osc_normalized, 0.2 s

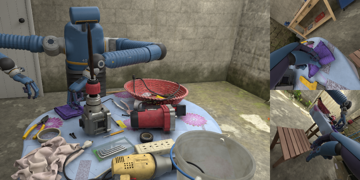R 499 -360 674, 10 15 -98, 56 81 18, 31, tips 15 19 145, 24 65 142, 7 65 142, -9 31 70. L 843 -89 750, 3 -4 -100, -47 88 -5, 5, tips 14 -31 144, 24 -51 142, 6 -51 142, -9 -32 63. Camera 1753 -86 1203, -88 28 -38, 28 96 4

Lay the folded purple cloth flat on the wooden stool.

[0.000, 0.000, 0.000, 0.000, 0.000, 0.000, 0.47, 0.000, 0.000, 0.000, 0.000, 0.000, 0.000, 0.000, 0.000, 0.000, 0.000, 0.000, 0.000, 0.000, 0.000, 0.000, 0.000, 0.000, 0.000, 1.00, 0.000, 0.000, 0.000, 0.000, 0.000, 0.000, 0.000, 0.000, 0.000, 0.000, -0.005, -0.014]
